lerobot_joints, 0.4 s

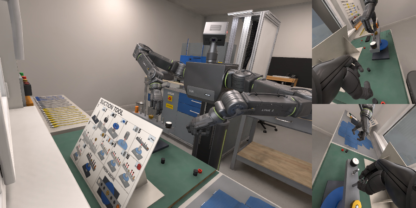R joints 118 36 -125 123 77 -31 37, 440 -33 1008, 0 0 -100, 55 84 0, 7, tips 12 29 104, 20 50 105, 5 48 105, -8 35 53, -17 34 47. L joints 67 71 -72 113 107 -57 -17, 440 211 982, -21 -15 -96, -57 82 0, 17, tips 14 -19 90, 14 -60 92, 5 -37 62, -8 -34 55, -18 -33 50. Torso joints 738. Base. Camera 998 533 1273, -66 -70 -27, -74 67 8
{"right_j1.pos": 118.5, "right_j2.pos": 36.3, "right_j3.pos": -125.0, "right_j4.pos": 123.0, "right_j5.pos": 77.2, "right_j6.pos": -30.8, "right_j7.pos": 37.2, "right_grip.pos": 9, "right_thumb_x.pos": 12.5, "right_thumb_y.pos": 29.2, "right_thumb_z.pos": 104.1, "right_index_x.pos": 19.7, "right_index_y.pos": 49.6, "right_index_z.pos": 105.2, "right_middle_x.pos": 5.1, "right_middle_y.pos": 48.2, "right_middle_z.pos": 105.0, "right_ring_x.pos": -7.9, "right_ring_y.pos": 34.5, "right_ring_z.pos": 53.0, "right_little_x.pos": -17.5, "right_little_y.pos": 33.8, "right_little_z.pos": 47.4, "left_j1.pos": 67.0, "left_j2.pos": 71.0, "left_j3.pos": -71.9, "left_j4.pos": 112.8, "left_j5.pos": 106.6, "left_j6.pos": -57.0, "left_j7.pos": -16.9, "left_grip.pos": 21, "left_thumb_x.pos": 14.1, "left_thumb_y.pos": -19.0, "left_thumb_z.pos": 90.5, "left_index_x.pos": 13.9, "left_index_y.pos": -60.1, "left_index_z.pos": 91.6, "left_middle_x.pos": 5.4, "left_middle_y.pos": -36.6, "left_middle_z.pos": 61.9, "left_ring_x.pos": -8.3, "left_ring_y.pos": -33.7, "left_ring_z.pos": 55.1, "left_little_x.pos": -17.6, "left_little_y.pos": -33.0, "left_little_z.pos": 50.1, "t1.pos": 738.4, "forward.pos": 0.0, "left.pos": 0.0, "turn_left.pos": 0.0}

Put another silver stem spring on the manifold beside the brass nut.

{"right_j1.pos": 117.9, "right_j2.pos": 36.2, "right_j3.pos": -125.1, "right_j4.pos": 122.9, "right_j5.pos": 76.0, "right_j6.pos": -30.7, "right_j7.pos": 38.0, "right_grip.pos": 4, "right_thumb_x.pos": 12.8, "right_thumb_y.pos": 31.4, "right_thumb_z.pos": 103.5, "right_index_x.pos": 19.2, "right_index_y.pos": 48.2, "right_index_z.pos": 104.5, "right_middle_x.pos": 5.1, "right_middle_y.pos": 47.0, "right_middle_z.pos": 104.5, "right_ring_x.pos": -7.9, "right_ring_y.pos": 34.1, "right_ring_z.pos": 53.5, "right_little_x.pos": -17.2, "right_little_y.pos": 33.8, "right_little_z.pos": 47.2, "left_j1.pos": 66.9, "left_j2.pos": 71.0, "left_j3.pos": -71.9, "left_j4.pos": 112.8, "left_j5.pos": 106.6, "left_j6.pos": -57.0, "left_j7.pos": -16.9, "left_grip.pos": 21, "left_thumb_x.pos": 13.3, "left_thumb_y.pos": -18.5, "left_thumb_z.pos": 90.5, "left_index_x.pos": 13.9, "left_index_y.pos": -60.1, "left_index_z.pos": 91.6, "left_middle_x.pos": 5.4, "left_middle_y.pos": -36.7, "left_middle_z.pos": 61.5, "left_ring_x.pos": -8.4, "left_ring_y.pos": -33.8, "left_ring_z.pos": 55.0, "left_little_x.pos": -17.8, "left_little_y.pos": -33.0, "left_little_z.pos": 49.7, "t1.pos": 738.5, "forward.pos": 0.0, "left.pos": 0.1, "turn_left.pos": 0.0}
